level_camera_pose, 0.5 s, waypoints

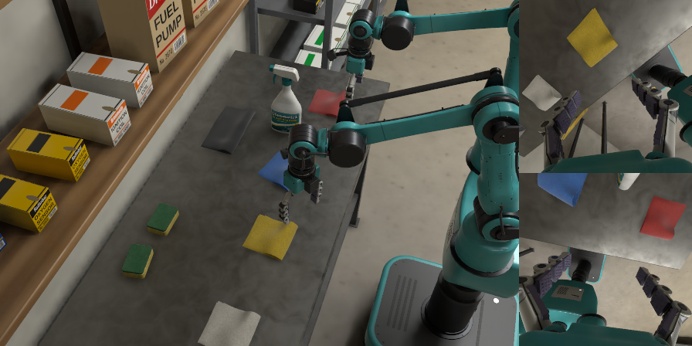R 268 1161 1355, 0 100 0, 35 0 94, 116. L 82 1187 922, 1 100 0, 76 0 64, 95. Camera 1399, -2 75 66, 100 2 0
R567790589500600500535500594116 L520797480501600500576500564095

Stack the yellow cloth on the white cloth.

L512811481500600500600500508084
